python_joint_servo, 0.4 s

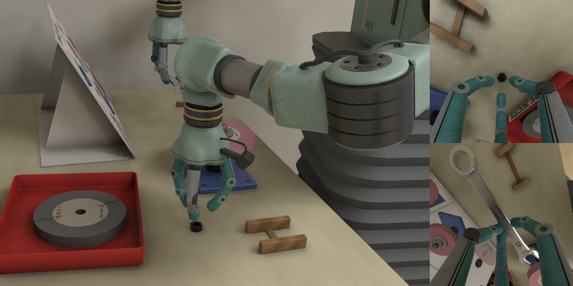R joints 87 50 -91 104 -126 106 71, 488 -271 123, 0 0 -100, -64 77 0, 9, tips 0 -5 145, 24 12 146, -5 3 145. L joints 74 42 -88 106 -136 103 101, 471 201 48, 0 0 -100, 37 93 0, 31, tips 0 24 146, 20 -12 146, -20 -12 146. Torso joints 428. Base. Camera 590 954 493, -17 -90 -40, -99 16 6
right.servo_j([1.516, 0.873, -1.592, 1.819, -2.206, 1.843, 1.244])
right.gripper.move(0.009)
right.move_thumb(0.000, -0.005, 0.145)
right.move_index(0.024, 0.012, 0.146)
right.move_middle(-0.005, 0.003, 0.145)
left.servo_j([1.299, 0.734, -1.534, 1.855, -2.366, 1.794, 1.764])
left.gripper.move(0.031)
left.move_thumb(0.000, 0.024, 0.146)
left.move_index(0.020, -0.012, 0.146)
left.move_middle(-0.020, -0.012, 0.146)
torso.move(0.428)
base.move(0.000, 0.000, 0.000)

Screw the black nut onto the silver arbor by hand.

right.servo_j([1.517, 0.873, -1.593, 1.819, -2.206, 1.844, 1.243])
right.gripper.move(0.015)
right.move_thumb(0.000, 0.015, 0.131)
right.move_index(-0.005, -0.003, 0.128)
right.move_middle(0.022, -0.013, 0.122)
left.servo_j([1.238, 0.718, -1.546, 1.809, -2.395, 1.729, 1.748])
left.gripper.move(0.021)
left.move_index(0.018, -0.011, 0.146)
left.move_middle(-0.018, -0.011, 0.147)
